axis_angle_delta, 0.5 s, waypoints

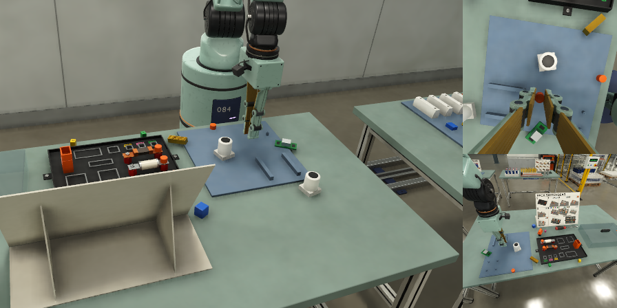R 605 -131 897, 1 0 -100, -100 0 -1, 19. Base. Camera 1671 -719 1617, -74 37 -56, 38 92 10

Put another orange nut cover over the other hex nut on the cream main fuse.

position: 0.5 -19.9 0.3; rotation: 0.32 0.95 0.01 0.5; gripper: 0.0
base: 0.0 0.0 0.0
